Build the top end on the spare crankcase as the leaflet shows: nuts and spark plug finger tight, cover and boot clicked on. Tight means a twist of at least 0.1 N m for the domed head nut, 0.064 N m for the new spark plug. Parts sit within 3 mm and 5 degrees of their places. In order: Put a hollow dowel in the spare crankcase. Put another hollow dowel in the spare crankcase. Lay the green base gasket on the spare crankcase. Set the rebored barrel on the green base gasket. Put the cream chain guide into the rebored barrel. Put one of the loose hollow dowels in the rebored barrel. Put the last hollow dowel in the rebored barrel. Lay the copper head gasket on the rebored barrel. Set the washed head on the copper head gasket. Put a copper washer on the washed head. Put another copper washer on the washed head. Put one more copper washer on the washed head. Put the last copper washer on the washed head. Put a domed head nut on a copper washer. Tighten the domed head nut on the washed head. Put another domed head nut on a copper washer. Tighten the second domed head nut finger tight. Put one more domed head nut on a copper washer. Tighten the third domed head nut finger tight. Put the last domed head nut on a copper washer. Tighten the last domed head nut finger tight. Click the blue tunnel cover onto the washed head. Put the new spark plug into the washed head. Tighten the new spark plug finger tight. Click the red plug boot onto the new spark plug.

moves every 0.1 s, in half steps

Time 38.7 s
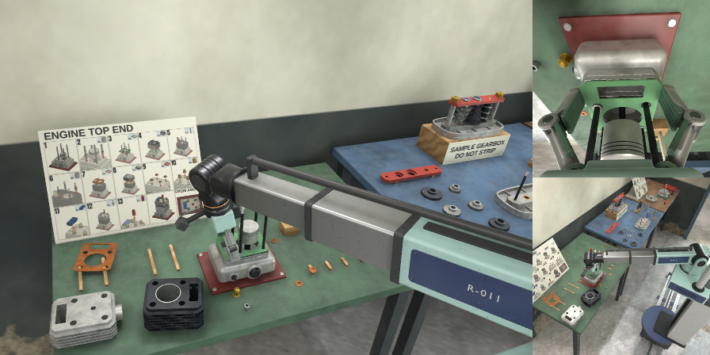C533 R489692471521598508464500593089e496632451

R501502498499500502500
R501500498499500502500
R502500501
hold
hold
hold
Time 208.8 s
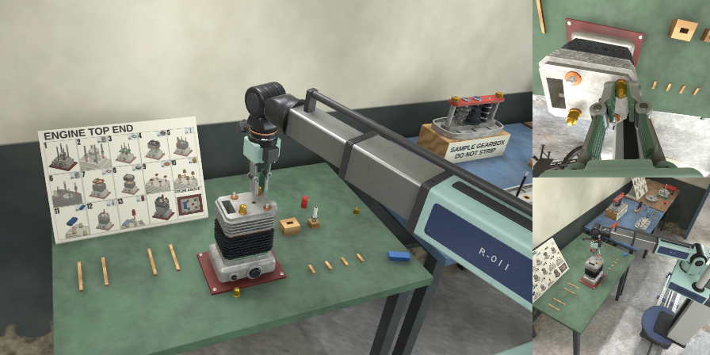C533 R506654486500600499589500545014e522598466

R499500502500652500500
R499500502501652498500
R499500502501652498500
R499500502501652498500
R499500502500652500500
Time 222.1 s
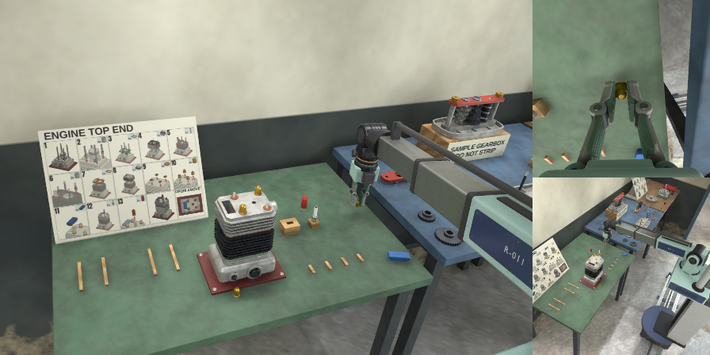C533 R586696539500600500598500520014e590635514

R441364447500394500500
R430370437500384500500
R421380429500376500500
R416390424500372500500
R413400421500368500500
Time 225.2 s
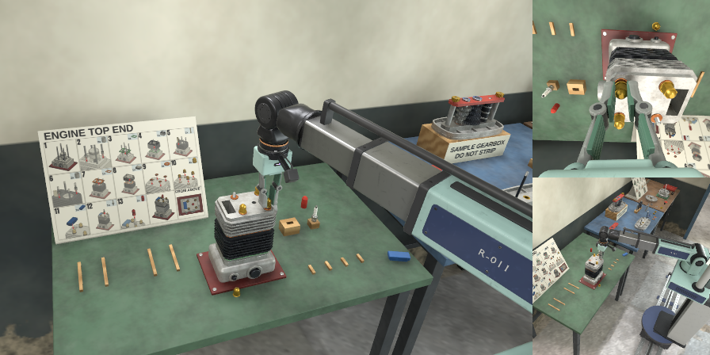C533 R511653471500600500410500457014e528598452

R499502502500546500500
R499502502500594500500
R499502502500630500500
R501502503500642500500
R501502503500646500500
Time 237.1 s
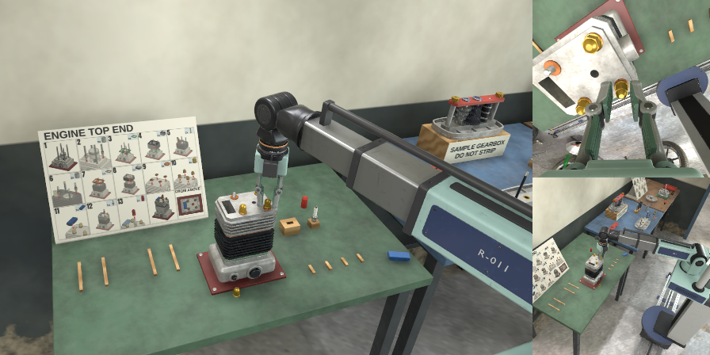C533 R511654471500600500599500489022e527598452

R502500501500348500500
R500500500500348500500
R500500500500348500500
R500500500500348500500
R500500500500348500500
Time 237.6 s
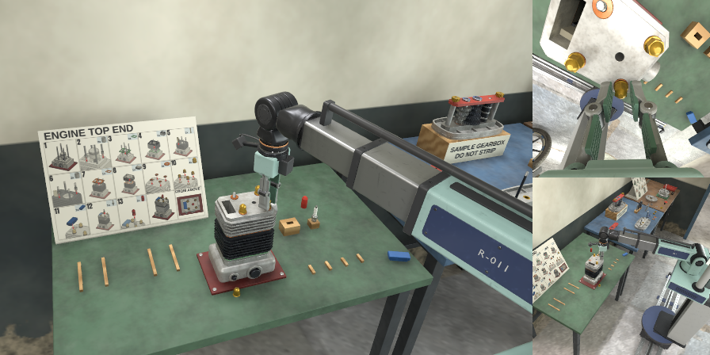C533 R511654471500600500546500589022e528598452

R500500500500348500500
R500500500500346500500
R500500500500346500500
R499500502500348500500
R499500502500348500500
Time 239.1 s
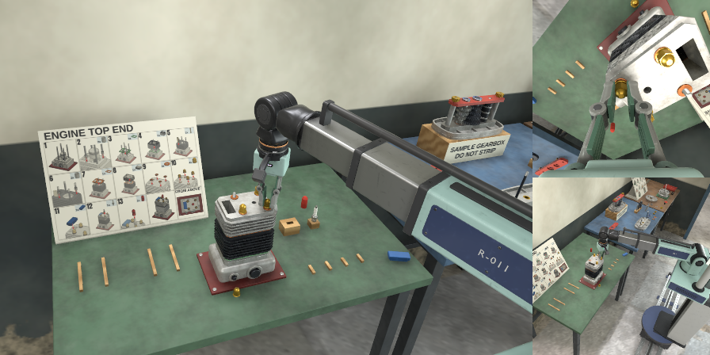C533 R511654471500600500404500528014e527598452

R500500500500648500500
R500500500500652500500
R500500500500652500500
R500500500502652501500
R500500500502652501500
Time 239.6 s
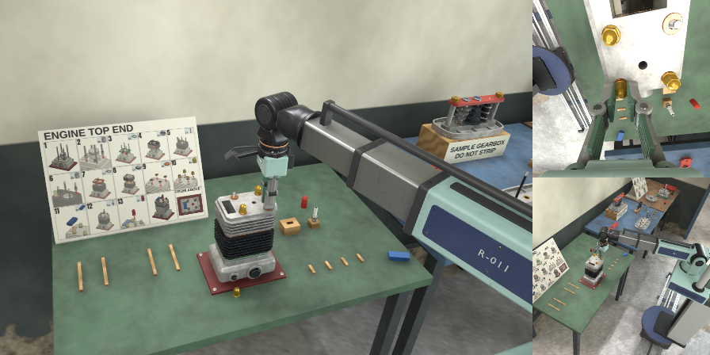C533 R511654471500600500488500599014e528598452

R500500500500652500500
R500500500500652500500
R498500499500654500500
R498500499500654500500
R500500500500652500500
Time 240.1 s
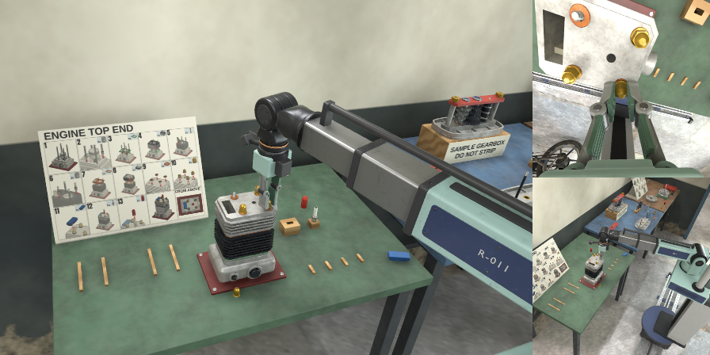C533 R511654471500600500582500557014e528598452

R500500500500652500500
R499500502500652500500
R499500502500654500500
R499500502500652500500
R499500502500652500500
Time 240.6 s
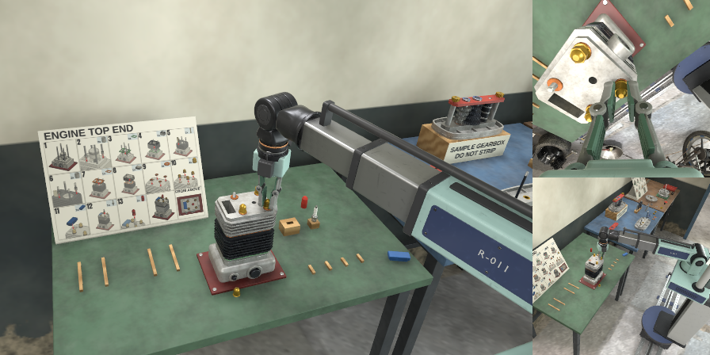C533 R511654471500600500593500463014e527598452

R499500502500652500500
R500500500500654500500
R500500500500654500500
R502500501500652500500
R502500501500652500500
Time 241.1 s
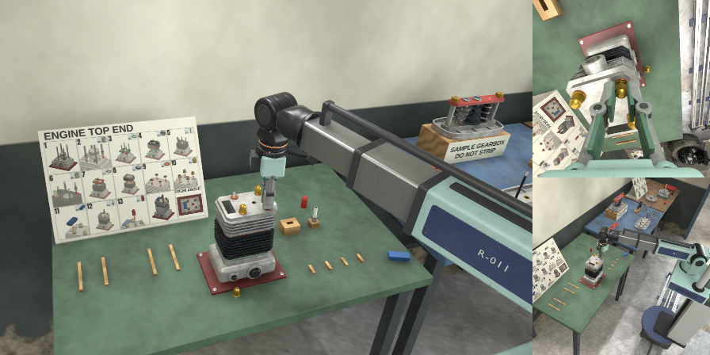C533 R511654471500600500499500400014e527598452

R502500501500644500500
R502500501500604500500
R500500500500558500500
hold
hold
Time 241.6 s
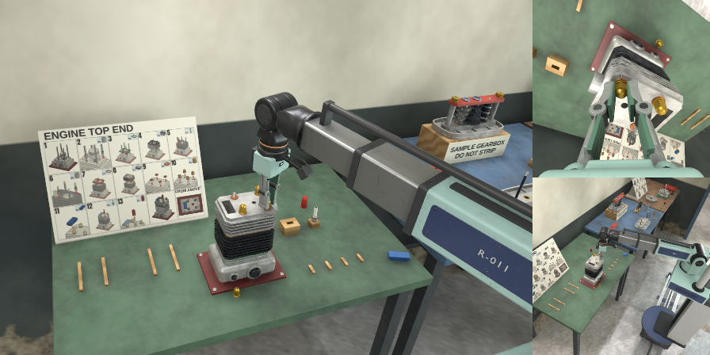C533 R511654471500600500437500422014e528598452

hold
hold
R500500500500500500514
R500500500500500500508
hold
hold
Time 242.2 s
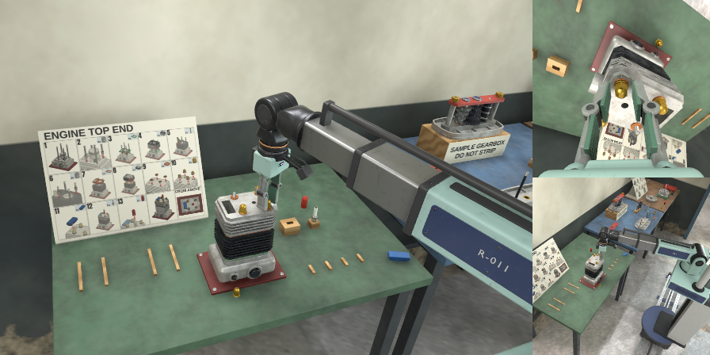C533 R511654471500600500436500423026e528598452

R500500500500474500500
R500500500500428500500
R500500500500384500500
R500500500500360500500
R501500498500350500500
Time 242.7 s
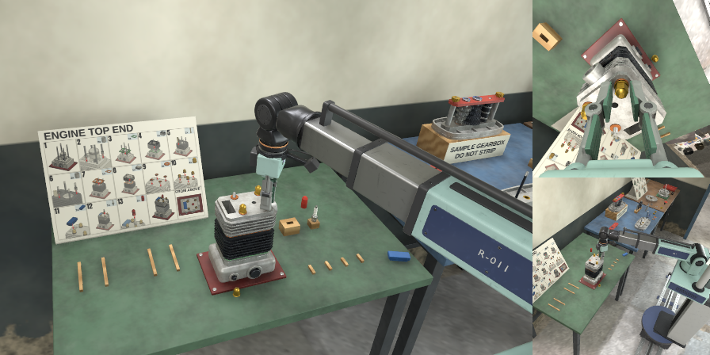C533 R511654471500600500484500401022e528598452

R501500498500348500500
R501500498500348500500
R500500500500348500500
R500500500500348500500
R500500500500348500500
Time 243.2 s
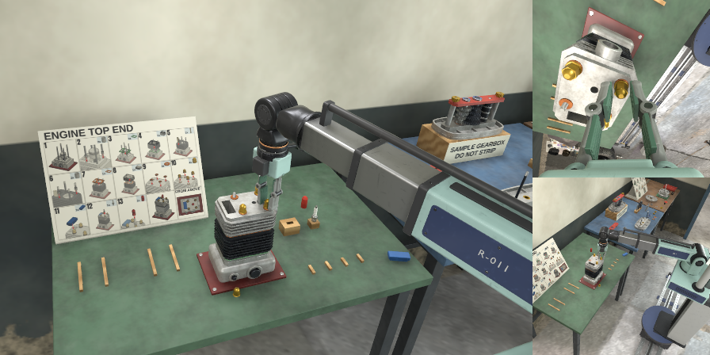C533 R511654471500600500580500440022e528598452

R500500500500348500500
R500500500500346500500
R502500501500346500500
R502500501500348500500
R502500501500348500500
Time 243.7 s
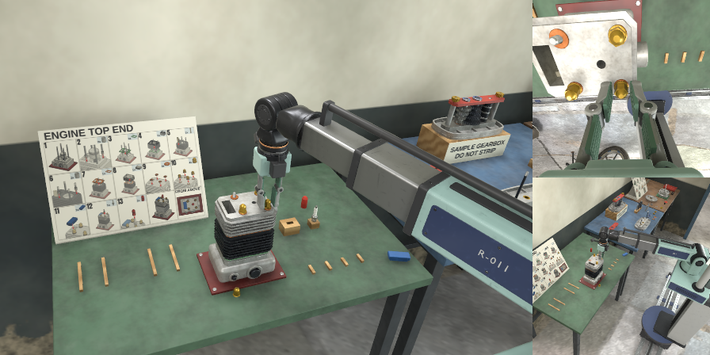C533 R511654471500600500590500543022e528598452

R500500500500348500500
R500500500500348500500
R500500500500348500500
R500500500500348500500
R500500500500346500500
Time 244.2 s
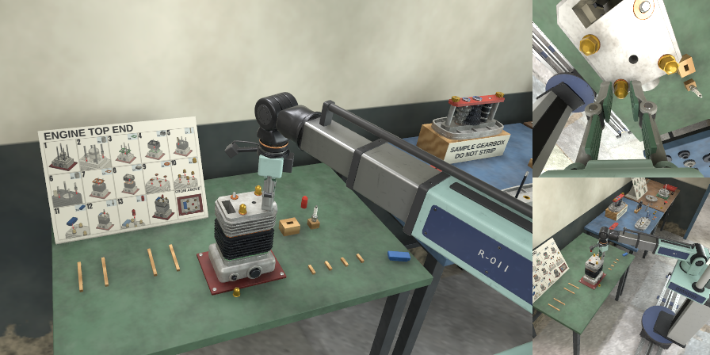C533 R511654471500600500504500600022e528598452

R500500500500346500500
R499500502500348500500
R499500502500348500500
R499500502500348500500
R500500500500374500485
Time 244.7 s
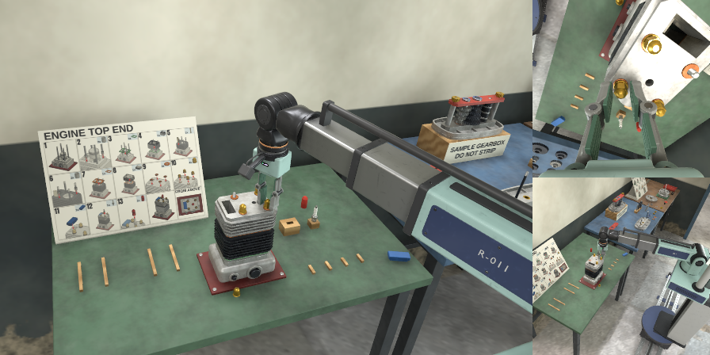C533 R511654471500600500413500549022e527598452

R500500500500420500500
hold
hold
hold
hold
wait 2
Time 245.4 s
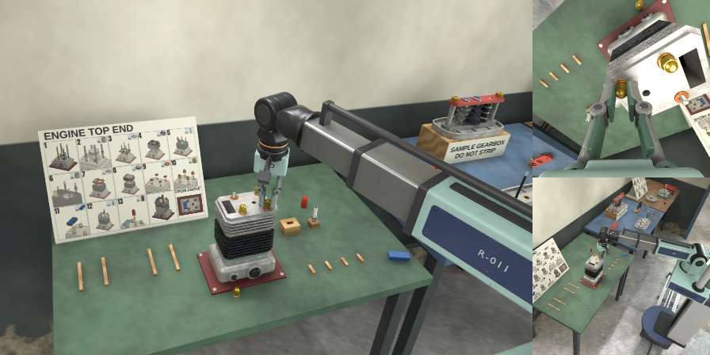C533 R511654471500600500401500516014e527598452

R500500500500548500500
R500500500500596500500
R500500500500634500500
R501500498500648500500
R500500500500652500500
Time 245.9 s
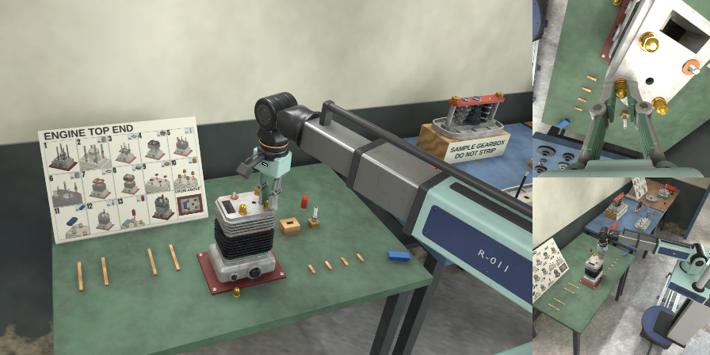C533 R511654471500600500430500571014e528598452

R500500500500652500500
R500500500500652500500
R500500500500652500500
R500500500500652500500
R500500500500652500500
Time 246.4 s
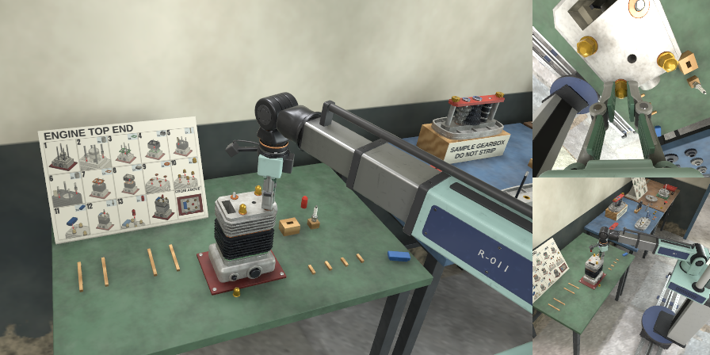C533 R511654471500600500531500595014e528598452

R498500499500652500500
R498500499500654500500
R500500500500654500500
R500500500500654500500
R500500500500652500500
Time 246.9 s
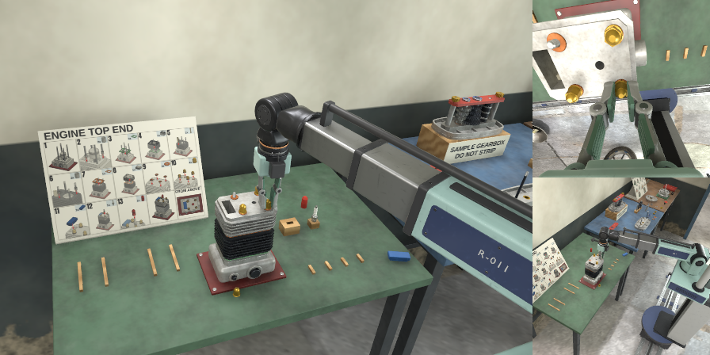C533 R511654471500600500599500516014e528598452

R500500500500652500500
R499500502500652500500
R499500502500652500500
R499500502500652500500
R500500500500652500500
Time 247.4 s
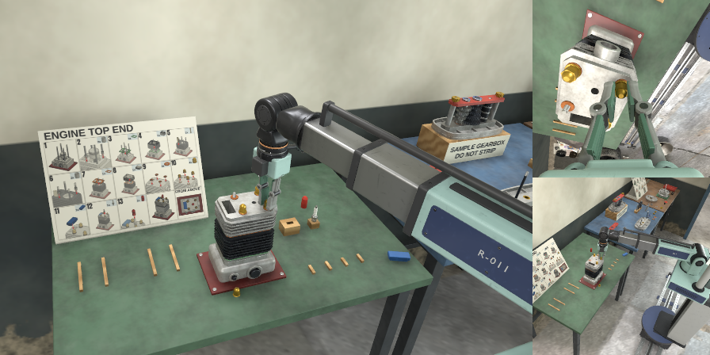C533 R511654471500600500560500420014e528598452

R500500500500654500500
R502500501500654500500
R502500501500652500500
R502500501500644500500
R502500501500604500500
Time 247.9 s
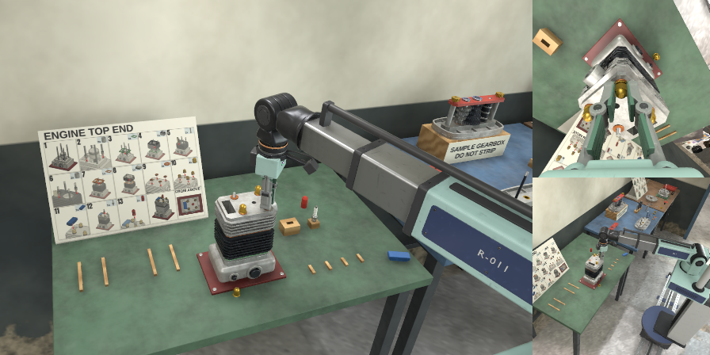C533 R511654471500600500458500409014e527598452

R500500500500558500500
hold
hold
hold
hold
R500500500500500500514
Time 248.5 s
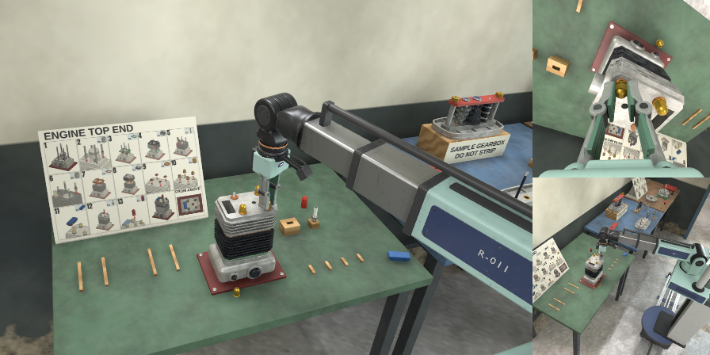C533 R511654471500600500437500423014e527599452

R500500500500500500508
hold
hold
hold
hold
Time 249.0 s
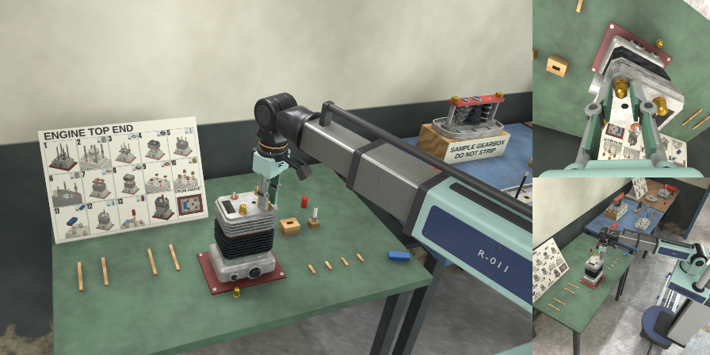C533 R511654471500600500436500423022e527599452

R500500500500474500500
R500500500500428500500
R500500500500384500500
R501500498500360500500
R501500498500350500500
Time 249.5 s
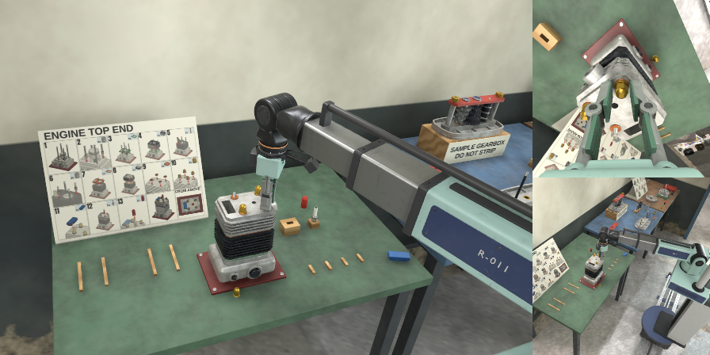C533 R511654471500600500484500401022e527599452

R501500498500348500500
R500500500500348500500
R500500500500348500500
R500500500500348500500
R500500500500348500500
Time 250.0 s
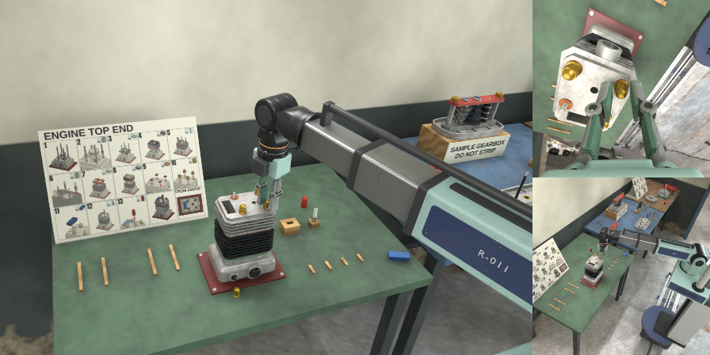C533 R511654471500600500580500440022e528599452

R500500500500348500500
R502500501500348500500
R502500501500346500500
R502500501500346500500
R500500500500348500500
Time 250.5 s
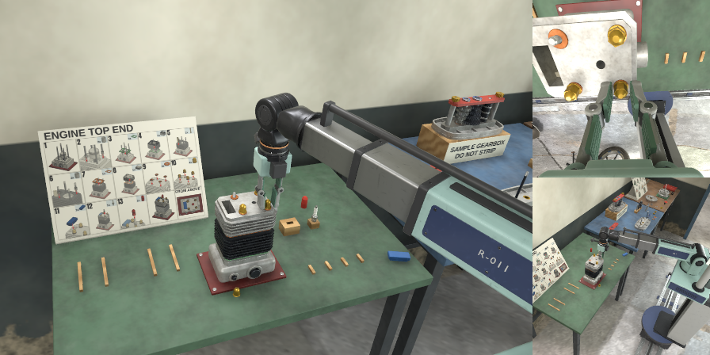C533 R511654471500600500590500543022e528599452

R500500500500348500500
R500500500502348501500
R500500500502348501500
R500498500502348501500
R499498502501348498500
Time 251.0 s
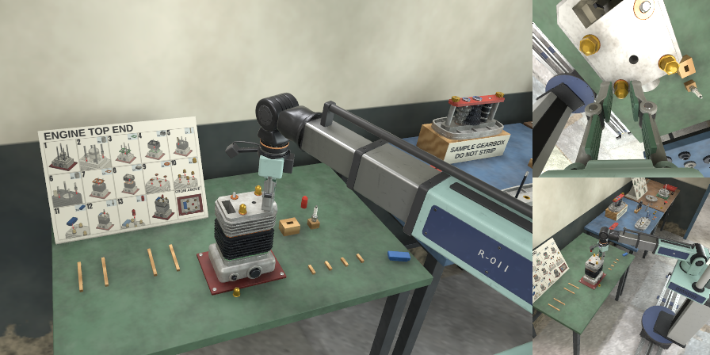C533 R511654471499600500504500600022e528598452

R499500502501346498500
R500500500501346498500
R500500500500348500500
R500500500500348500500
R500500500500374500485
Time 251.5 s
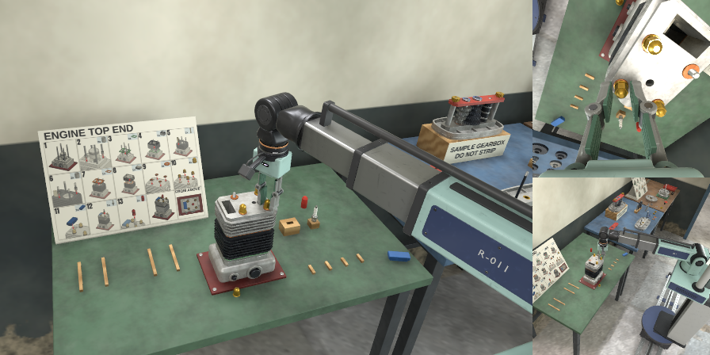C533 R511654471500600500413500549022e528598452

R500500500500420500500
hold
R500500500
hold
hold
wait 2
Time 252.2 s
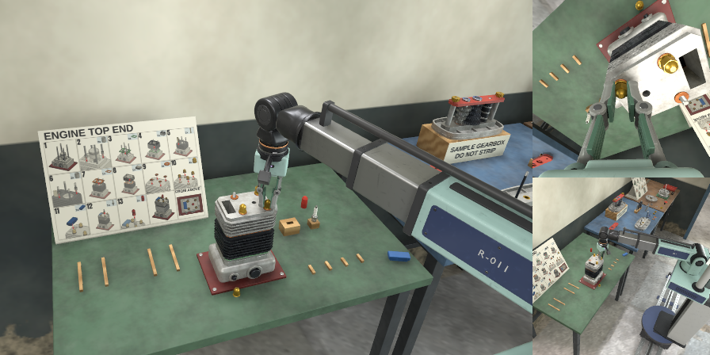C533 R511654471500600500401500516014e527598452

R500500500500546500500
R500500500500594500500
R500500500500632500500
R500500500500644500500
R500500500500648500500
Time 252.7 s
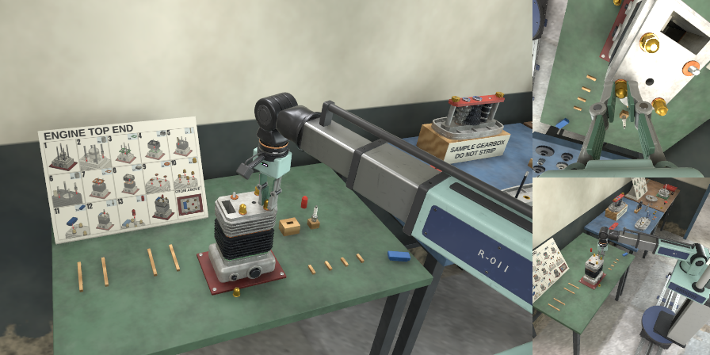C533 R511654471500600500429500570014e528598452

R500500500500650500500
R500500500500650500500
R500500500500650500500
R500500500500650500500
R500500500500650500500
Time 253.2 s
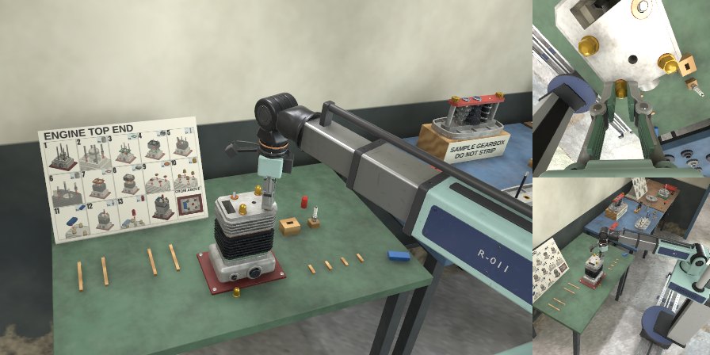C533 R511654471500600500528500596014e528598452

R500500500500650500500
R500500500500648500500
R500500500500648500500
R500500500500650500500
R500500500500650500500
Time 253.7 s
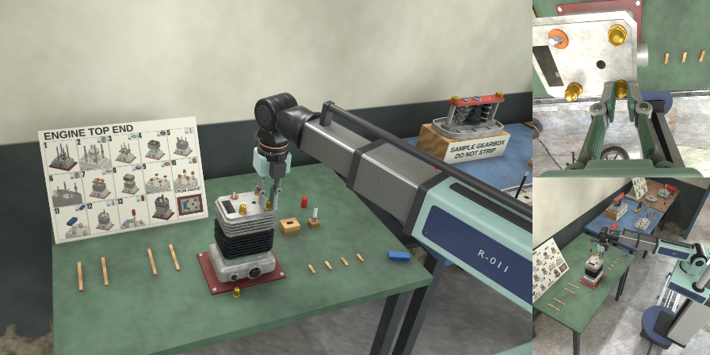C533 R511654471500600500597500522014e528599452

R500500500500650500500
R500500500500650500500
R500500500500650500500
R500500500500650500500
R500500500500642500500
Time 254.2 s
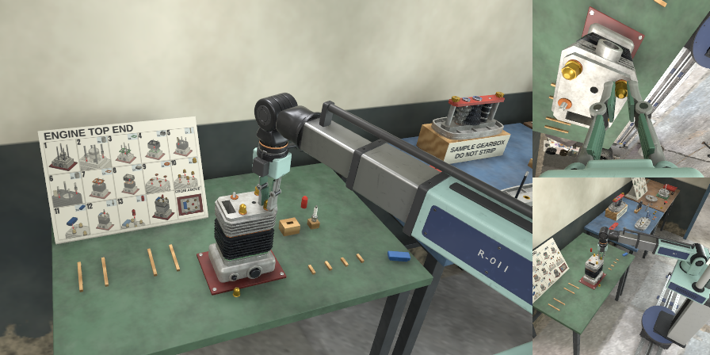C533 R511654471500600500566500425014e528599452

R500500500500602500500
R500500500500556500500
R500500500500522500500
hold
hold
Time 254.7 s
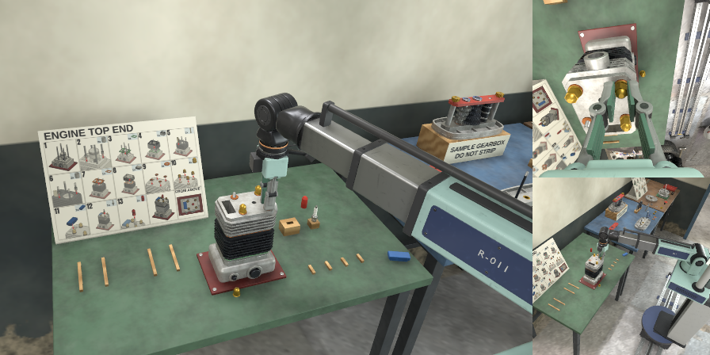C533 R511654471500600500528500404015e528599452

hold
R500500500500502500515
R500500500500502500509
hold
hold
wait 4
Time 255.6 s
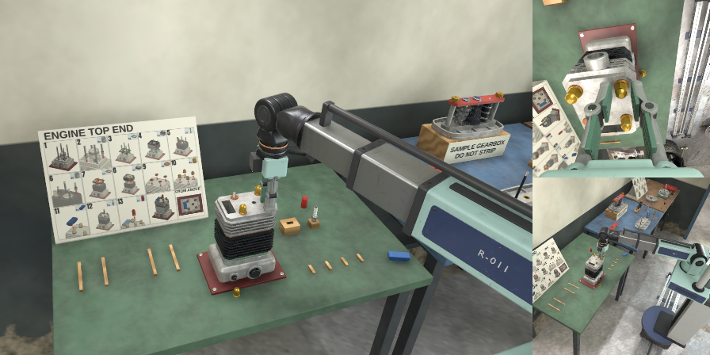C533 R511655471500600500527500404024e528599452

R500466500500496500500
R498432495501486498500
R491396472501464498500
R480388443502438495500
R465418407502412495500
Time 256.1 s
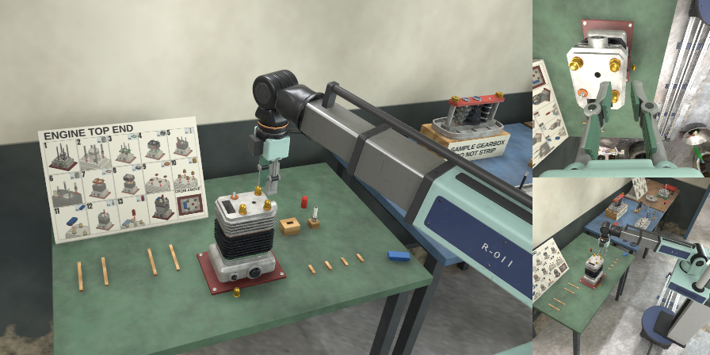C533 R510641468501600501542500409024e526587449

R455464387505396494506
R453534391507386494500
R457590410507382494500
R466630440509382495500
R473648463508386497500
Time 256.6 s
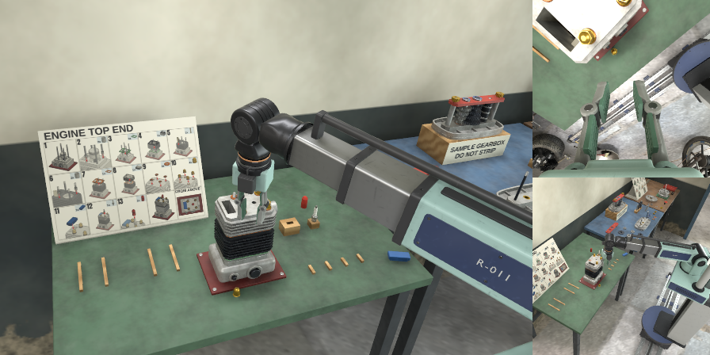C533 R501650447502600508597500475030e519593428

R479656479507394499500
R483658490507408499500
R487660499504436500500
R491658505504464502500
R493652510
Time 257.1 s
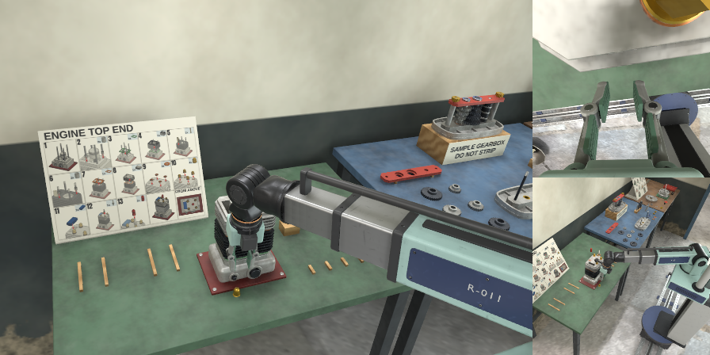C533 R497684446497599512597500526030e518621424

R495638511
R496596509
R498550504500500500500
hold
hold
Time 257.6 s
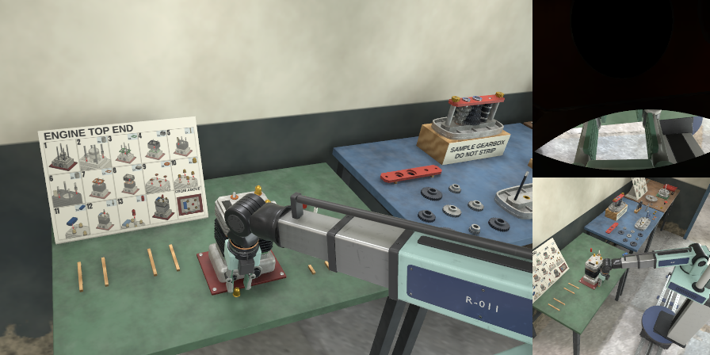C533 R497699447497599512596500527030e518637425

hold
R499516502
R500532504
R499544506
R499540506
R499526502
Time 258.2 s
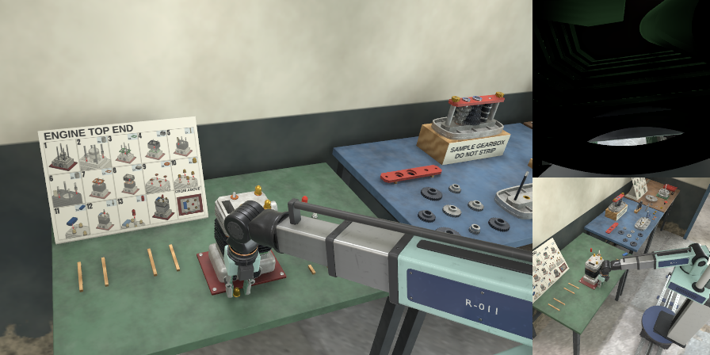C533 R497705448497599512596500527030e517641426

R499512502
hold
R500502500500498500477
hold
hold
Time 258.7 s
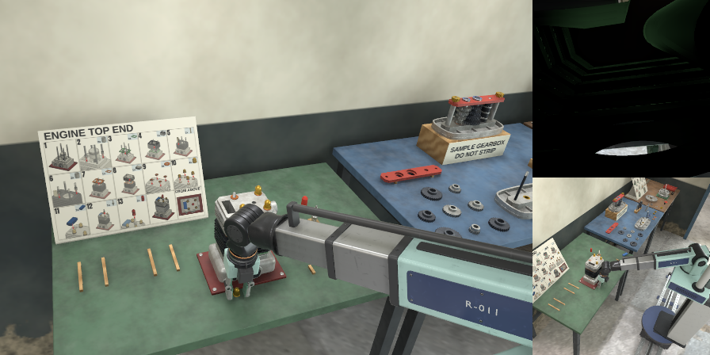C533 R497706448497599512596500527025e517643426

hold
hold
hold
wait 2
R500452496498482499500
R497402492498464499500
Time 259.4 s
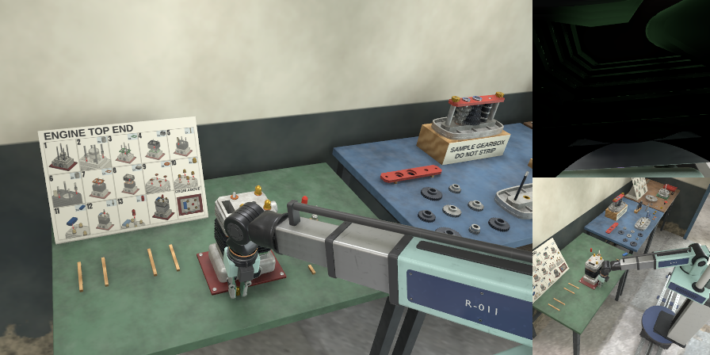C533 R497705448497599512596500529014e517642426

R498358490496444498500
R498342490495432498500
R496338494495422496500
R495334496495416496500
R495334498494410495500
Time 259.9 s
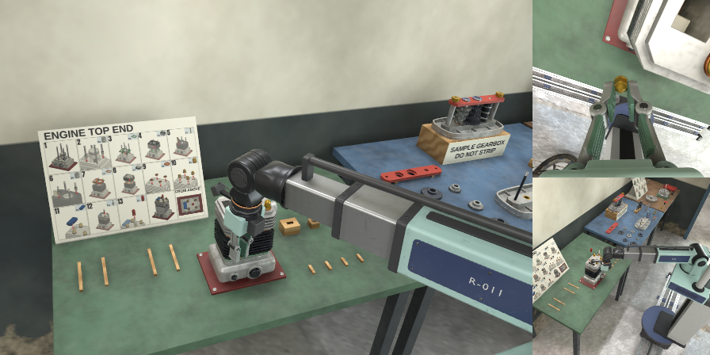C533 R496674446494600507572500570014e519615427

R495334502494406493500
R495334506496400494500
R495336511497398492500
R496336518499394493500
R494336523501392494500
